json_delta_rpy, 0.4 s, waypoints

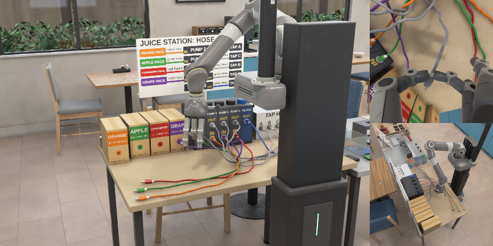R 414 231 944, 10 -3 -99, -87 49 -10, 7, tips 0 -17 157, 30 95 176, 0 14 160, -30 94 176. Base. Camera -1181 764 1508, 92 -28 -29, -30 -96 -2

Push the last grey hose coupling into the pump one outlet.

{"arm": {"position": {"x": 35.5, "y": -32.9, "z": 6.5}, "rotation": {"roll": -3.7, "pitch": -1.8, "yaw": -25.3}, "grip": 0.00, "thumb": {"thumb_x": 0.0, "thumb_y": 16.4, "thumb_z": -9.8}, "index": {"index_x": 0.0, "index_y": -0.1, "index_z": 0.1}, "middle": {"middle_x": 0.0, "middle_y": -27.1, "middle_z": -18.8}, "ring": {"ring_x": 0.0, "ring_y": -0.8, "ring_z": 0.0}}, "base": {"forward": 0.2, "left": 0.0, "turn_left": 0.0}}
